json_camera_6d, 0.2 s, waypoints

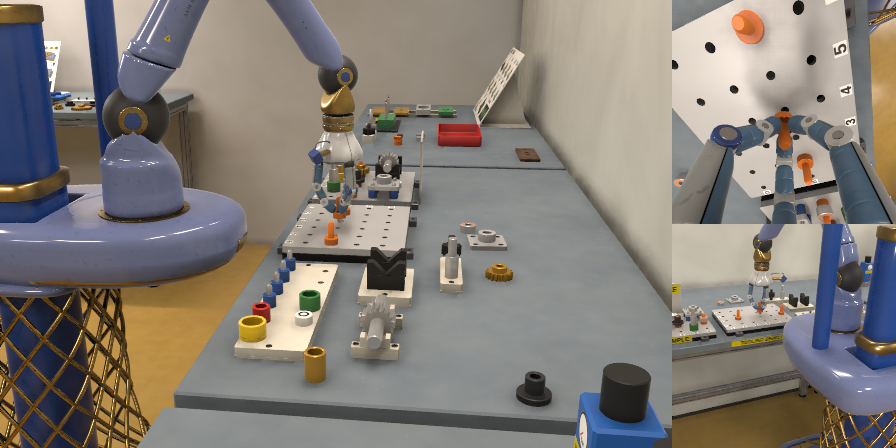R 6 -38 1411, 1 95 31, -53 -26 81, 10, tips 0 -11 147, 11 7 148, -13 8 148. Base. Camera 446, -1 -95 -30
{"arm": {"position": [0.006, -0.038, 1.411], "rotation": [-0.847, 0.173, -0.502, -0.531, -0.259, 0.807], "gripper": 0.010, "thumb": [0.000, -0.011, 0.147], "index": [0.011, 0.007, 0.148], "middle": [-0.013, 0.008, 0.148]}, "base": [0.000, 0.000, 0.000]}

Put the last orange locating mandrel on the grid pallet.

{"arm": {"position": [0.004, -0.034, 1.411], "rotation": [-0.848, 0.177, -0.500, -0.531, -0.285, 0.798], "gripper": 0.000, "thumb": [0.000, 0.005, 0.137], "index": [-0.010, -0.006, 0.133], "middle": [0.010, -0.006, 0.133]}, "base": [0.000, 0.000, 0.000]}
